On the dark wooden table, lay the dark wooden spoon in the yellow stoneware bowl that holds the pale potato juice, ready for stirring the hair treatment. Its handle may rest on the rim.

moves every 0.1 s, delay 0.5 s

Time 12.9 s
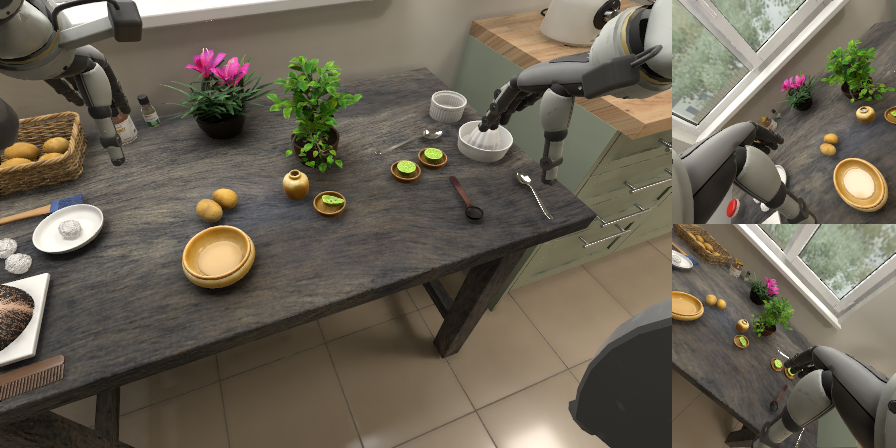C548 R551553330501600501466500594081t513490603i518589604m503590605r489590602l476588586e620486262 L442550335500600500534500406080t513510603i518411604m503411605r489410602l476412586e406558271

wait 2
Ri501500500r500491501l500498501
Rm501500500r500464495l502480506
Ri502500500m502500500r502446473l505455497
Rr502456456l506448473
Rl503467461
Rl502489470
Rl500500486
Rr500501496l501500495
R500500502l500501497
R501501504500499500500t500501500m500499500r500501497
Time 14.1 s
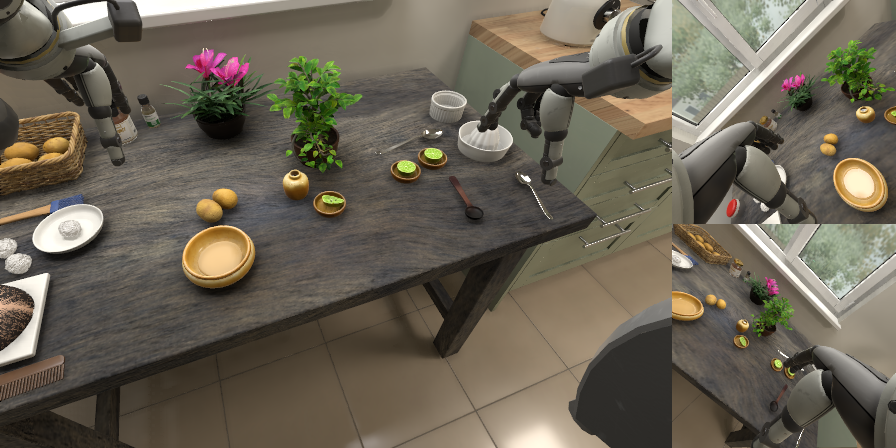C548 R551553330501600501466500594081t513490603i520589604m505590605r491534569l482535574e620485262 L442550335500600500534500406080t513510603i518411604m503411605r489410602l476412586e406558271

R502503508500497500500
R504504511500496500500i500498501
R506507516500494500500t500503501m500499500
R507509520500493500500t500502501i500498501m500497500
R508511523500492500500t500502501i500498501
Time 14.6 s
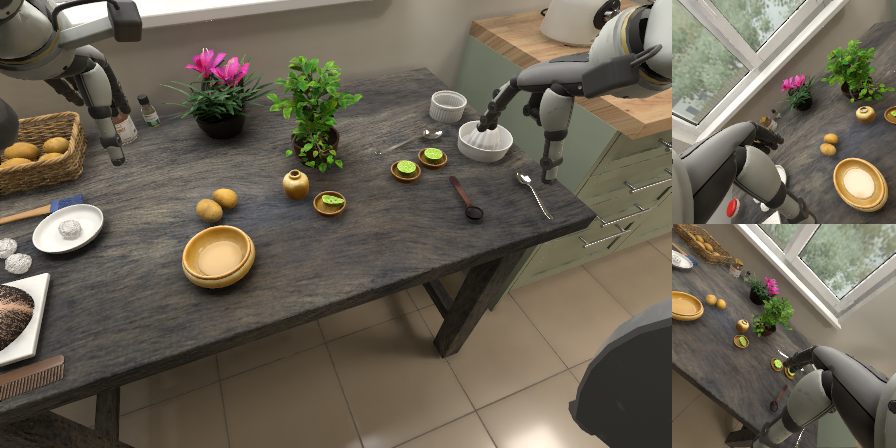C548 R551553330501600501466500594081t513489603i520589604m505590605r491534557l482533550e620486263 L442550335500600500534500406080t513510603i518411604m503411605r489410602l476412586e406558271

R509512524500490500500t500502500i500499500m500499500
R510514526500488500500t500503500i500497500m500497500
R510516528500487500500t500505501i500499500
R510519530501486500500t500514502i500494501m500492500r500500498l501500498
R510520530501485500500t500502500i500497500m500498500r501500500l501500500
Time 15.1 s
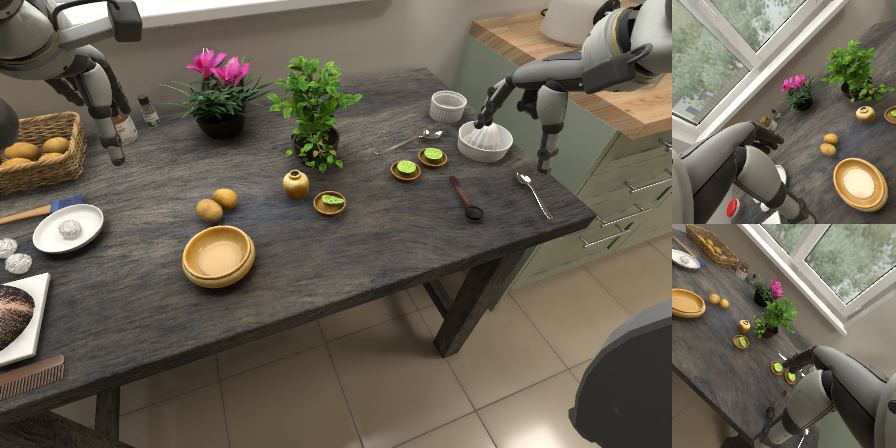C548 R554557338501600500456500590081t513492604i520587605m505587605r491534556l482533550e621491268 L442550335500600500534500406080t513510603i518411604m503411605r489410602l476412586e406558271

R510520529500485499500t500501499i500496500m500496500
R510522528500485499500t500501500i500499500m500497500e497579519
R510525527501484500500t500498500i500501500m500499500r499500500e488582519
R507525527501483500500t500501500i500497500m500497500r499500500e479567522
R506526526500483499500t500501499m500496500
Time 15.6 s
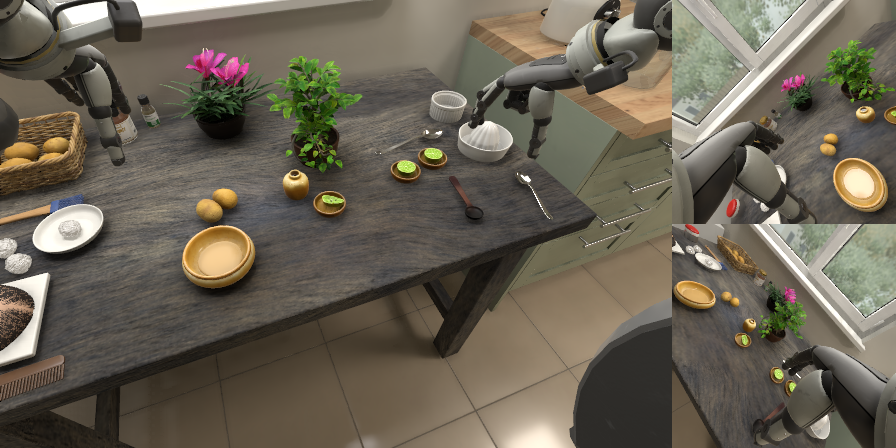C548 R559566354500600501436500577067t513502606i520582606m505581605r491534555l482533549e624510278 L442551335500600500534500406080t513510603i518411604m503411605r489410602l476412586e406558271

R506527525500483499500
R506529522500483500500t500503500i500497500m500495500
R506530520501483500500t500505500i500497500
R504528517501483499500t500505500i500497500m500495500
R503526513500484499500i500497500
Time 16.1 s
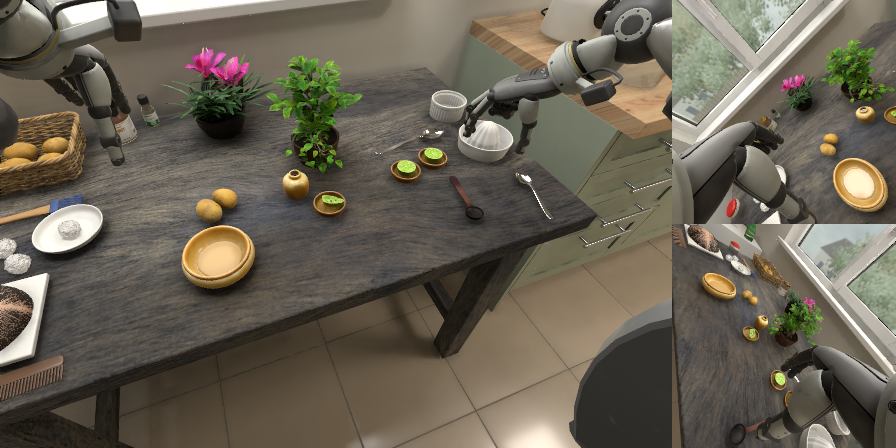C548 R564579368500600501416499554065t513501605i520578606m505578605r491534556l483533550e616547290 L442550335500600500534500406080t513510603i518411604m503411605r489410602l476412586e406558271

R503525511500485500500t500504500i500497500m500496500
R502524509501486500500t500504500i500497500
R501522507501487499500t500504500i500497500m500496500
R501521505500489499500t500504500i500496500
R501519504500490500500t500504500m500497500
